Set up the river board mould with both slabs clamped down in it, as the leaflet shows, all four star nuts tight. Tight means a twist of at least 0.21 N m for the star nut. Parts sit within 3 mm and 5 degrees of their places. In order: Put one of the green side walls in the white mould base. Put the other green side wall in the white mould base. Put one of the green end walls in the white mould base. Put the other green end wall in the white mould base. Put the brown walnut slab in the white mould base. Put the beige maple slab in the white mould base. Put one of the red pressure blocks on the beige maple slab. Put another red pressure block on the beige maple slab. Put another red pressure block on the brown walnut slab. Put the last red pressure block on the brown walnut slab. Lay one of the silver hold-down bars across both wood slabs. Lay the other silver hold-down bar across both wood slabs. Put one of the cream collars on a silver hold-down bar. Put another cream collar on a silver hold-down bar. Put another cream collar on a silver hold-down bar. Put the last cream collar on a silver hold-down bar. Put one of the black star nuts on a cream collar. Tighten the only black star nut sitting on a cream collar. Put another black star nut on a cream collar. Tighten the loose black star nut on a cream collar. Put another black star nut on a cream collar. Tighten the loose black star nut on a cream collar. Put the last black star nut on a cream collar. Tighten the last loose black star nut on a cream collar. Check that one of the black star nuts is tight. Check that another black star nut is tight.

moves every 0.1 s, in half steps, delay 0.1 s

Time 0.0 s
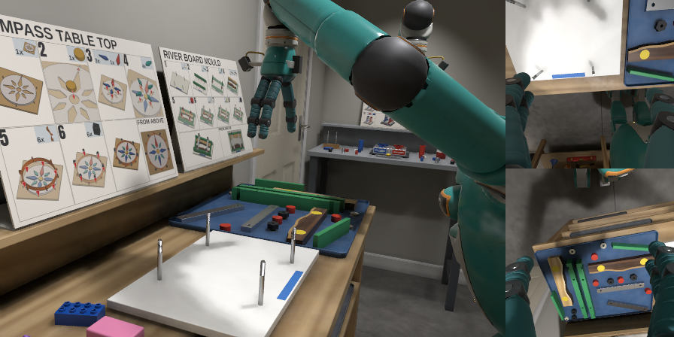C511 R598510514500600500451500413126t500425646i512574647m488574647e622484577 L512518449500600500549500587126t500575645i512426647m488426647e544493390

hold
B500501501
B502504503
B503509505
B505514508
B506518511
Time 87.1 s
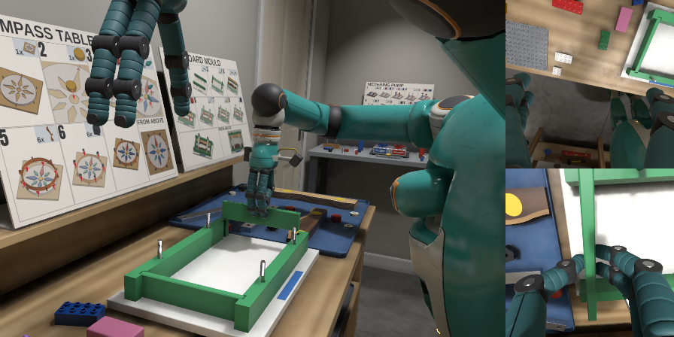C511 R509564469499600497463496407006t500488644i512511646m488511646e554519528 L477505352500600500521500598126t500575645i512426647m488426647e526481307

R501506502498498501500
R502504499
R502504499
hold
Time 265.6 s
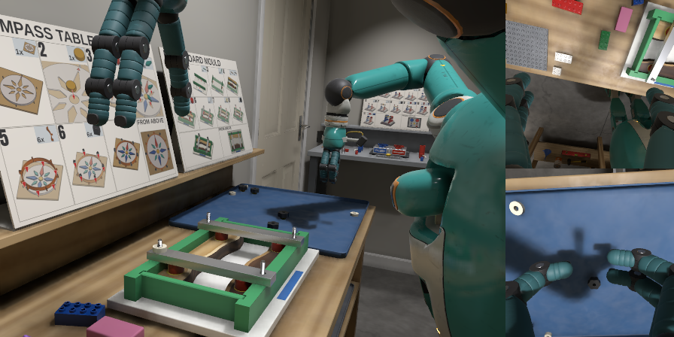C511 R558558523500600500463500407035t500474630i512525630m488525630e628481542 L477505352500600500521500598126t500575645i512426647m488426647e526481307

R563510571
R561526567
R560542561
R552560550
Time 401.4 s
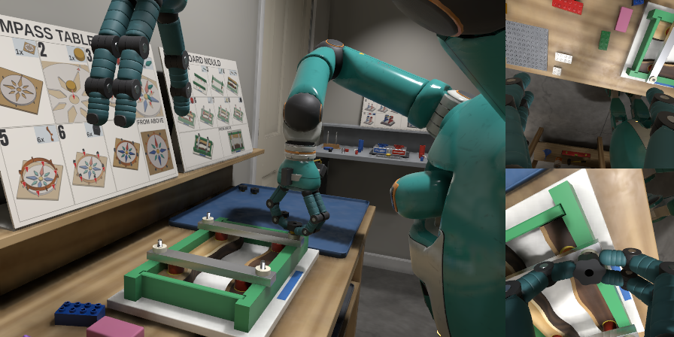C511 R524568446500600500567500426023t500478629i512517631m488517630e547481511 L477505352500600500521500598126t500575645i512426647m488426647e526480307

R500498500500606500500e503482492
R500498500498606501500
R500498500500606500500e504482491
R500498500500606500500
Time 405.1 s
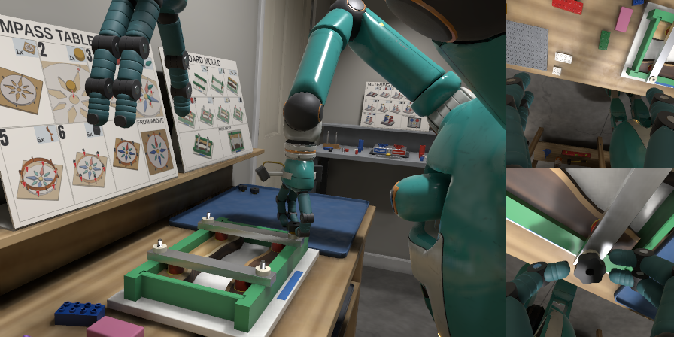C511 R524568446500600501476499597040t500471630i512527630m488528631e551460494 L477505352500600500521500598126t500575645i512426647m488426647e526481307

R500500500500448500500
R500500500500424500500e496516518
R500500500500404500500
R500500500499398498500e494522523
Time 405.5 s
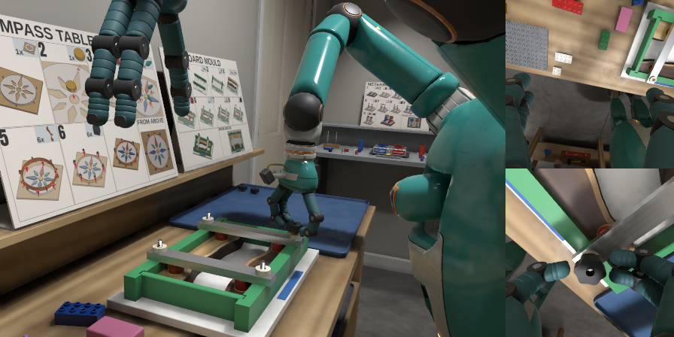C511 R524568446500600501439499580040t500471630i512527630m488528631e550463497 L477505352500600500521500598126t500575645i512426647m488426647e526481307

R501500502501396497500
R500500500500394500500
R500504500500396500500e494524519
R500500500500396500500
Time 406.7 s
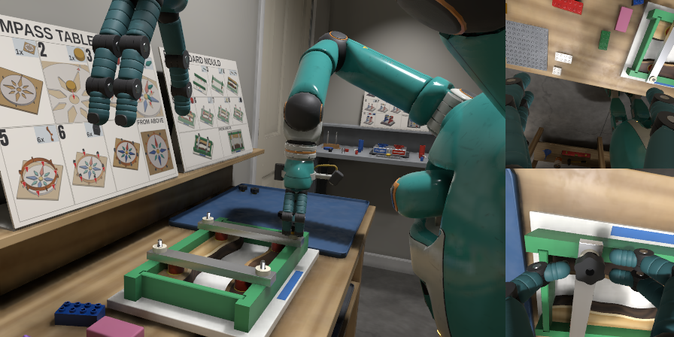C511 R524568446500600500492500400040t500471630i512527630m488528631e547477509 L477505352500600500521500598126t500575645i512426647m488426647e526480307

R500500500499394498500e497514508
R500502500500394500500
R499500498500396500500
R500498500502396499500e497510504
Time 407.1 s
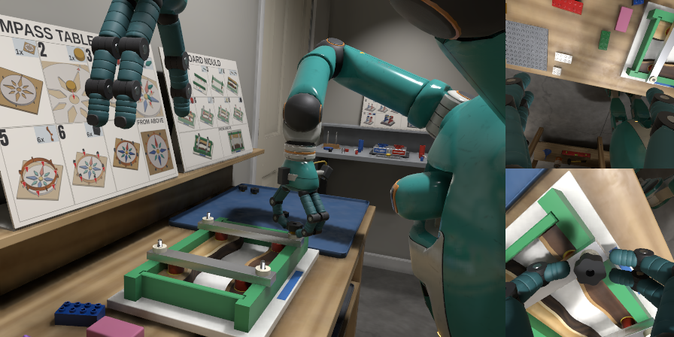C511 R524568446500600500566500425040t500471630i512527630m488528631e547481511 L477506352500600500521500598126t500575645i512426647m488426647e526481307

R500500500500396500500
R502500499500394500500e498512505
R500500500500396500500
R500500500500396500500e497512504
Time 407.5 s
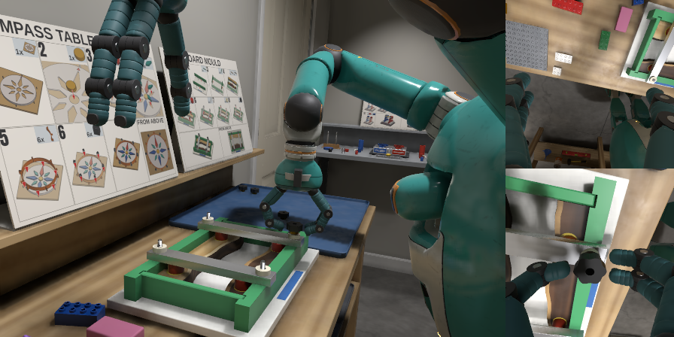C511 R524568446500600500600500496040t500471630i512527630m488528631e546484512 L477505352500600500521500598126t500575645i512426647m488426647e526481307

R500500500500398500500
R500500500502414499500
R500500500502436499500e500504500
R500502500500466500500
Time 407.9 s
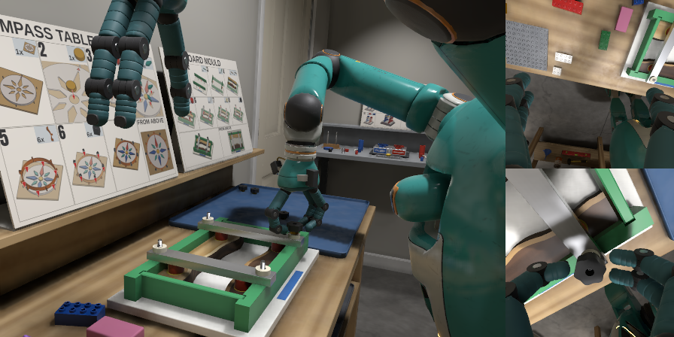C511 R524568446500600501577500564040t500471630i512527630m488528631e546487513 L477505352500600500521500598126t500575645i512426647m488426647e526481307

hold
hold
hold
R500498500500500500500
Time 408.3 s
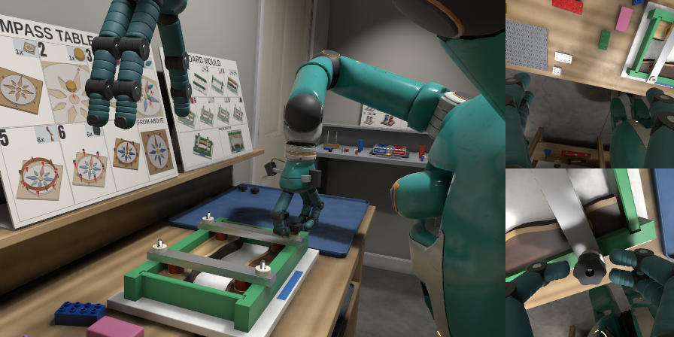C511 R524569446500600501566499575040t500471630i512527630m488528631e546487513 L477505352500600500521500598126t500575645i512426647m488426647e526481307

hold
Rt500506500i500495500m500495500
hold
Ri500495500m500495500
Rt500503500i500495500m500495500
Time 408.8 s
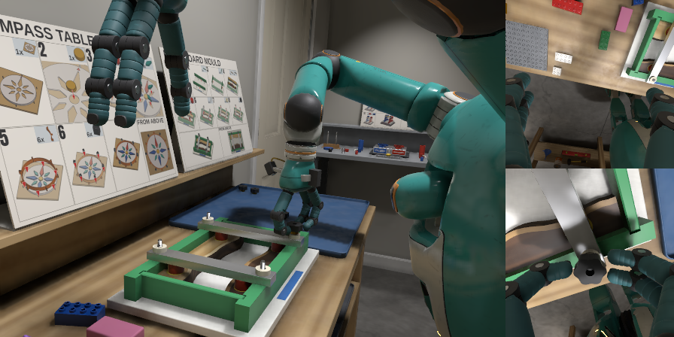C511 R524568446500600501566499575033t500475630i512524630m488525631e546487513 L477505352500600500521500598126t500575645i512426647m488426647e526481307

Ri500495500m500495500
Rt500497500i500495500m500495500
R500500500i500495500m500495500
Rt500501499i500499499m500499499
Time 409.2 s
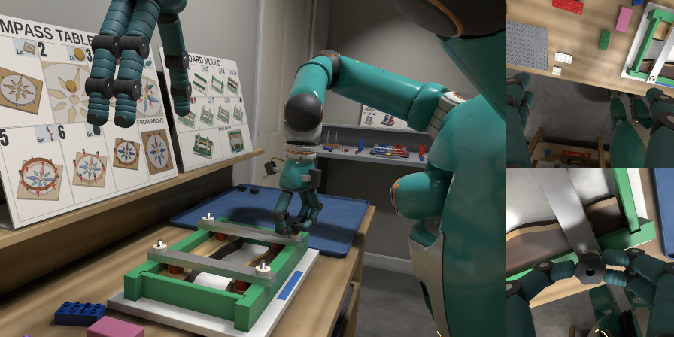C511 R524568446500600501566499575026t500477630i512520631m488520631e546487513 L477505352500600500521500598126t500575645i512426647m488426647e526481307

Rt500505498i500497498m500498498
Rt500509496i500496497m500496497
Ri500495498m500495498
Rt500508498i500493498m500493498
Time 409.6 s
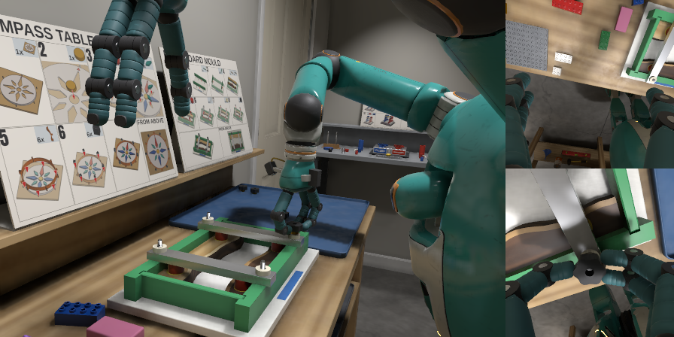C511 R524568446500600501566499575024t500477629i512519630m488519630e546487513 L477505352500600500521500598126t500575645i512426647m488426647e526481307

Rt500507498
hold
Rt500507497i500493497
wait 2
R500500500500524500500
R500500500500554500500
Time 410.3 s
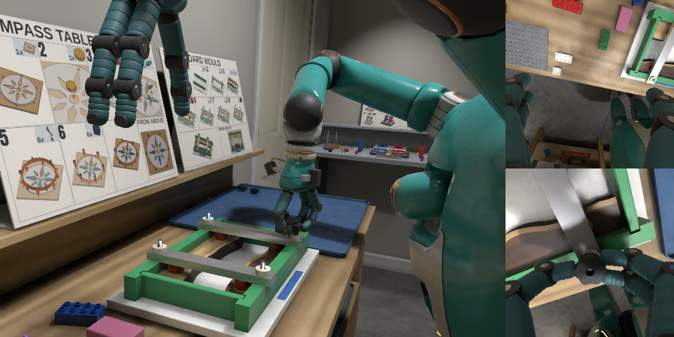C511 R524568446500600501568500573023t500478629i512518630m488518630e546487513 L477505352500600500521500598126t500575645i512426647m488426647e526481307

R500500500500578500500e502488495
R500500500500596500500
R500500500500604500500e502484495
R500498500500606500500
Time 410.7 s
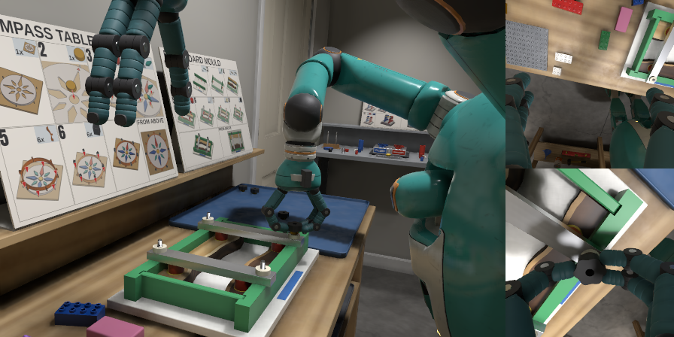C511 R524568446500600501598500518023t500478629i512518630m488518630e546485513 L477505352500600500521500598126t500575645i512426647m488426647e527480307

R499498498500606500500
R500500500501608502500e503484492
R500500500501606502500
R500500500500606500500e503482492
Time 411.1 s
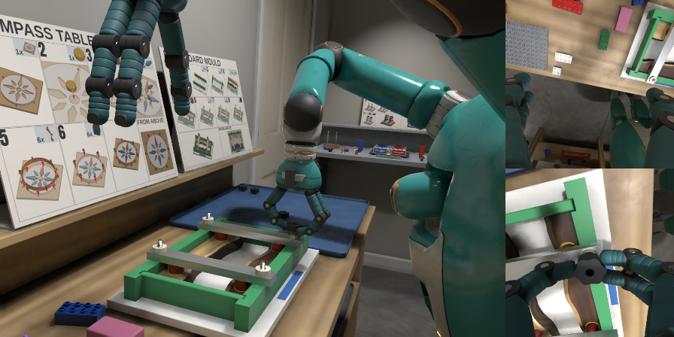C511 R524568446500600501581501441023t500478629i512518630m488518630e546482511 L477505352500600500521500598126t500575645i512426647m488426647e526481307

R500500500500606500500
R500500500500608500500
R500500500498606501500e504482491
R500500500501606502500
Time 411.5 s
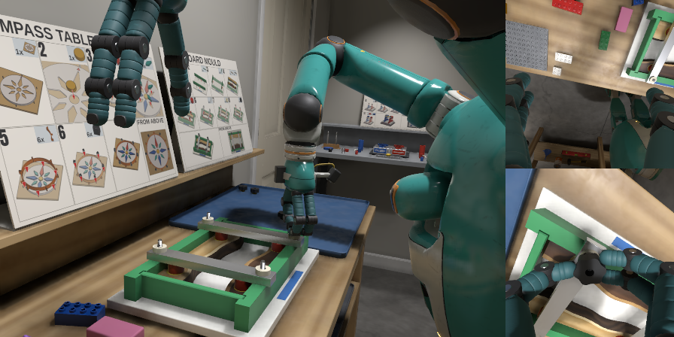C511 R524568446500600500512500401022t500478629i512518630m488518630e547479510 L477505352500600500521500598126t500575645i512426647m488426647e526481307

R500498500501606502500
R499498498500606500500e503482489
R500498500500608500500
R500498500500608500500e504480487
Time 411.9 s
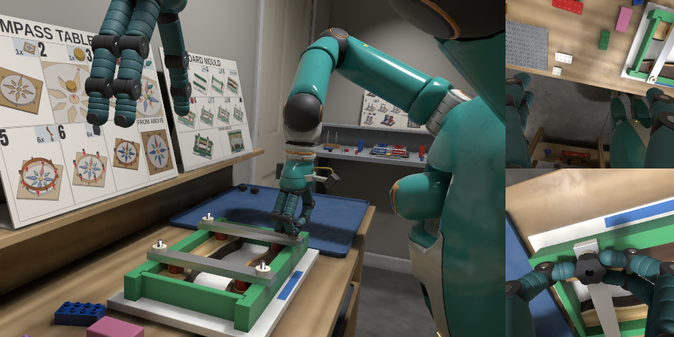C511 R524568446500600501436501423023t500478629i512518630m488518630e547475507 L477505352500600500521500598126t500575645i512426647m488426647e526481307

R500500500498606501500
R500498500499606503500e505478484
R500498500500608500500
R500498500500606500500e505476479
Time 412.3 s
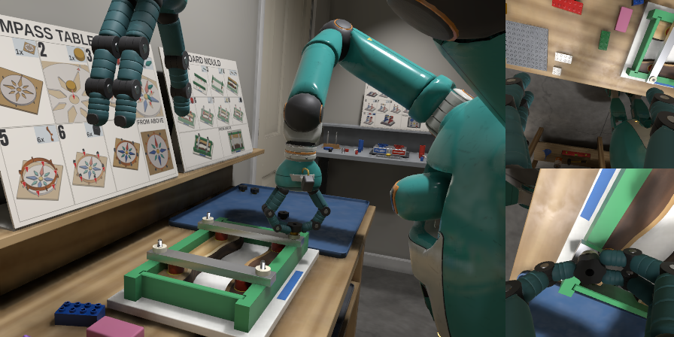C511 R524569446500600501400500494022t500478629i512518630m488518630e549470504 L477506352500600500521500598126t500575645i512426647m488426647e526481307

R500498500501606502500
R500500500501606502500
R500500500500608500500e506476477
R500500500500604500500
